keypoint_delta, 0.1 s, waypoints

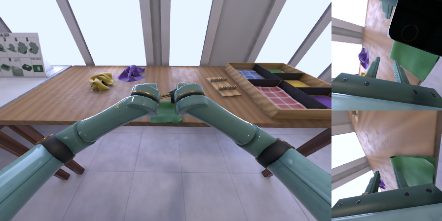R 59 295 409, -3 56 83, -5 83 -56, 38. L -48 295 408, 4 55 83, 4 83 -56, 38. Base. Head 0 42. Camera 384, 0 67 74, 100 0 0

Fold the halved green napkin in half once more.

R498549426504435514504449542 L502549426496449542496435514 B499500500 E501500
